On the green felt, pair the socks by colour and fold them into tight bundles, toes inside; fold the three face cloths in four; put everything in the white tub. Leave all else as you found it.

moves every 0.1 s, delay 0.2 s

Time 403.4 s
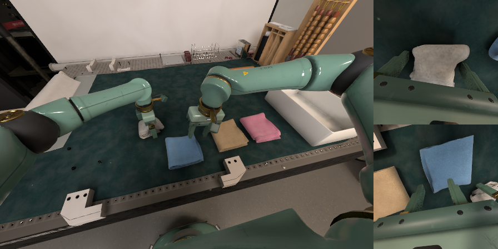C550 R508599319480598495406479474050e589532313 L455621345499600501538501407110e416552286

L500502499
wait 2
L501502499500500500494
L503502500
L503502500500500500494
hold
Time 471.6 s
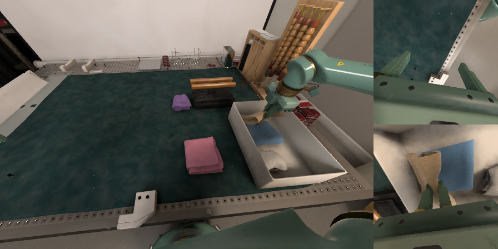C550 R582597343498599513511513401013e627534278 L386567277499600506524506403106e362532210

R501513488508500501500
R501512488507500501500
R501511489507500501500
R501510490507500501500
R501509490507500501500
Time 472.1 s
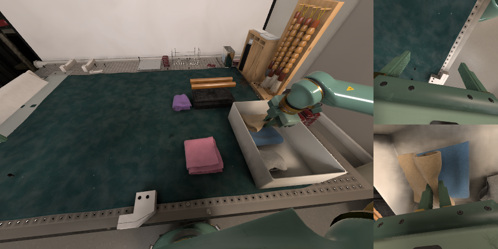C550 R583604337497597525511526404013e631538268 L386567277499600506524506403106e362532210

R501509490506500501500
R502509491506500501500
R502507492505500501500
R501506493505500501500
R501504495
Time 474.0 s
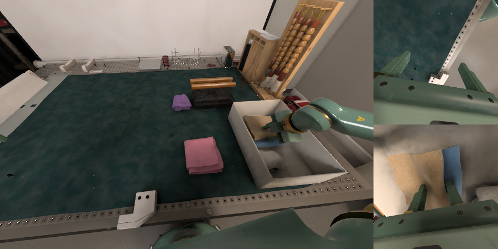C550 R584610329495592538510538408043e634542255 L386567277499600506524506403106e362532210

R501497495498500499500
R500492495497500499500
R500486496496500500500
R501480496495500500500
R501476497494500499505
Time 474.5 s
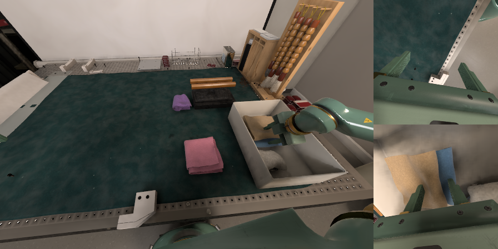C550 R584607326495594534510535407052e635542254 L386567277499600506524506403106e362532210

R498474498493501499500
R495473500493504500500
R492472500493507501497
R489470501493510502500
R487467502493513502500
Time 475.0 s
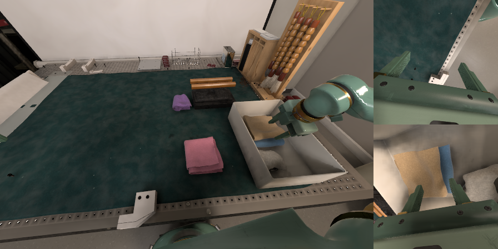C550 R583595326497597524507524403055e634540259 L386567277499600506524506403106e362532210

R486468502493514501500
R490479501495510501500
hold
R500499500
hold
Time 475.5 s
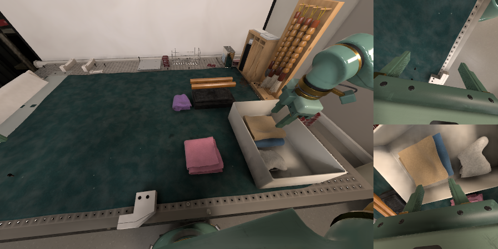C550 R577581326498599514487514402054e631536268 L386567277499600506524506403106e362532209

hold
hold
R491500498499505500500
R482500496498511501500
R476500495498513501500e492491519
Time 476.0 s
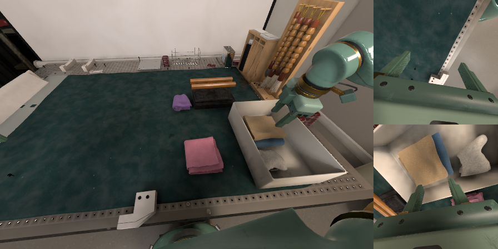C550 R576581326498599514485513402054e630535269 L386566277499600506524506403106e362532210

R475500494498513501500e491490520
R475500494498513501500e490489520
R475501494498513501500
R474500494498513500500
R474501494498514500500
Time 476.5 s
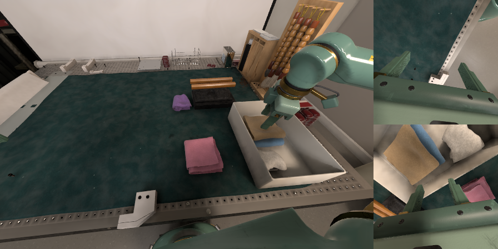C550 R563582324499599510462509408054e625531280 L386567277499600506524506403106e362532210

R473501494498514501500
R474501494498514501500
R474501495499514500500
R473500495499514500500
R472501494499514500500
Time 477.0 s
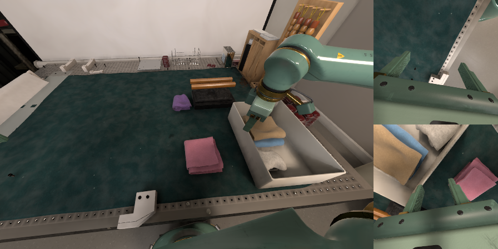C550 R550583321502600507440507421054e616528292 L386567277499600506524506403106e362532210

R472502493499514500500
R471504493499515499500
R469506493499516499500e469498524
R466509493500517499500
R465512493500518499500
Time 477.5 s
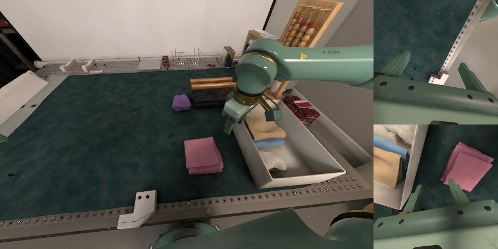C550 R535584317505600504421506439054e603527304 L386567277499600506524506403106e362532210

R465515491500518499500
R466517491500518499500
R468518492500516498500
R470518493501515498500
R474518494501512498500
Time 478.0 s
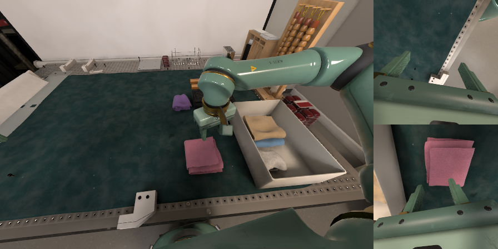C550 R517592313509600502406509467054e583532315 L386567277499600506524506403106e362532210

R478517495501509499500
R482517496501506499500
R485516496501505499500
R488516496501504499500
R489516496501503498500
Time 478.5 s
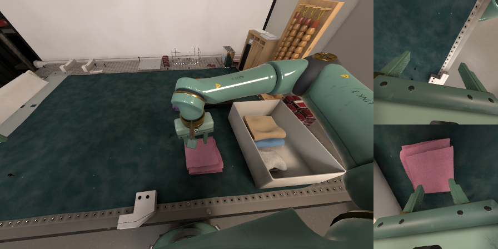C550 R506601310513599501402513483054e569538319 L386567277499600506524506403106e362532210

R491516497
R493514498501501499500
R497509499
hold
R500499500500500500500
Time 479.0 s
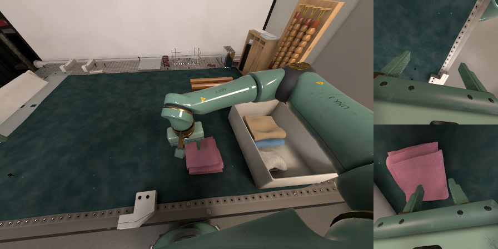C550 R502609309516599502402516487054e562543319 L386567277499600506524506403106e362532210

hold
R500500499
R500506498
R500511497
R501513498
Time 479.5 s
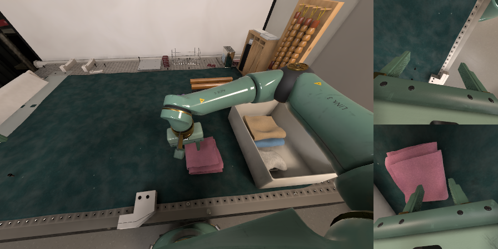C550 R502609309516599502402516487054e562543319 L386567277499600506524506403106e362532210

R501512499
R501511500
R500511499
R500511499
R500510499
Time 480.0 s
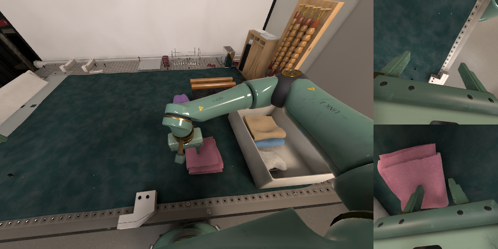C550 R502616309516599502402516487054e562547319 L386567277499600506524506403106e362532210

R500506499
hold
hold
R502500500500500500489
R504500500500500500479
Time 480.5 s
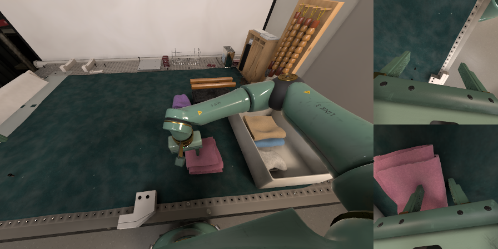C550 R502619308516599502402516487054e561549318 L386567277499600506524506403106e362532210

R505500500
R504501500500500501490
R505501501500500500490
R505501501500500500490
R505501501499500500490
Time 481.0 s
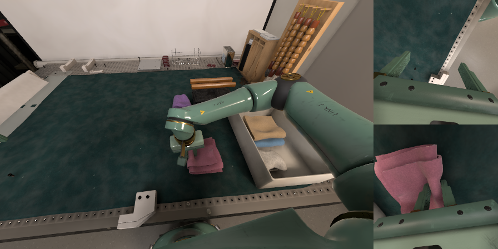C550 R503619309516599503402516487023e563549318 L386567277499600506524506403106e362532210

R505501500499500500491
R506502500500500500492
R506502500500500500494
R505502500500500500494
R504502500500501499495
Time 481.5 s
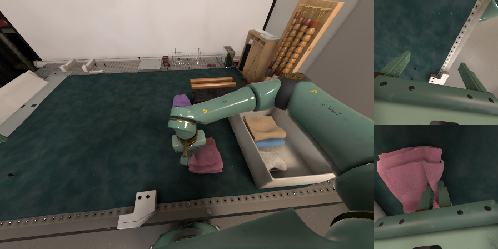C550 R505618309515599502402515486011e566548318 L386567277499600506524506403106e362532210

R503503500500501499495
R502503500500500499495
hold
R503502500
hold
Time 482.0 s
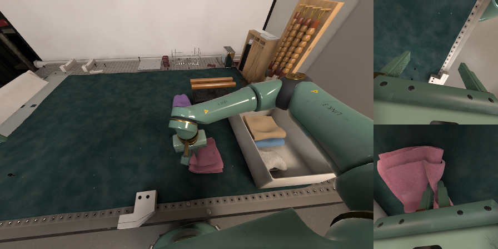C550 R505618309515599503402516487010e566548318 L386567277499600506524506403106e362532210

hold
R504497500499500500500
R505491500499500501500
R506486500500500502500
R505483501500500502500
R505482501499500502500
R505482501499500502500
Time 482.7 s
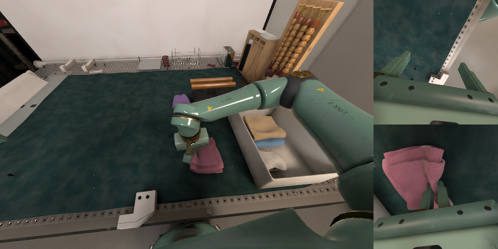C550 R507614309513599502402513487009e569545318 L386567277499600506524506403106e362532209

R506480501500500503500
R507478500500500503500
R508476500499499503500
R507474500499498502500
R507473500499498502500
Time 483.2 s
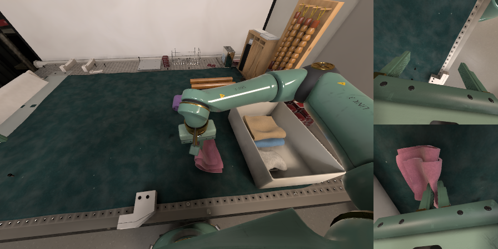C550 R510604310508600502401509486009e577540317 L386567277499600506524506403106e362532210

R508473500499498503500
R508473501500497503500
R508473502500496502500
R508474503499495502500
R509474503499493502500
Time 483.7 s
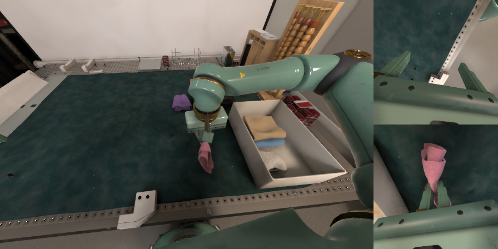C550 R514590310504600501402504482009e583532315 L386567277499600506524506403106e362532209

R510473504499491502500
R510473506500489502500
R510474507500487502500
R509476507499486501500
R506484504499491501500
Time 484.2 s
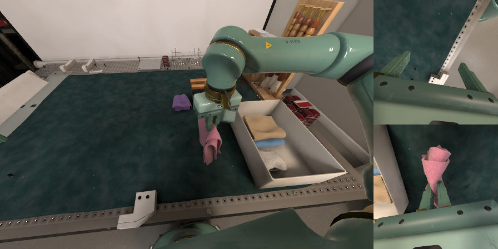C550 R519576313500600500406500467009e591524311 L386567277499600506524506403106e362532210

hold
hold
R500500500
R500500500500499500500
hold
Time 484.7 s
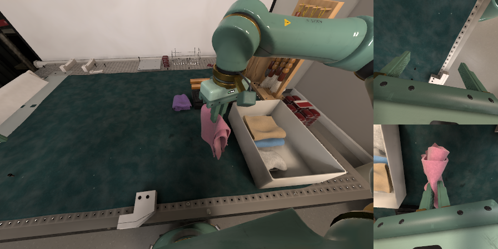C550 R521571315499600499410499457009e592522310 L386567277499600506524506403106e362532209

hold
hold
hold
hold
hold
